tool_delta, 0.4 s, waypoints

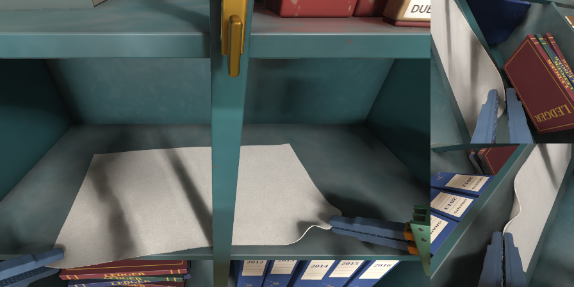R 206 327 202, -59 57 56, -42 -82 39, 2. L -246 340 149, 48 61 63, -36 79 -50, 11. Head 0 38. Camera 351, 0 61 79, 100 0 0

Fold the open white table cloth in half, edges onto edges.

R500499499500500500498 L501499500500500500489
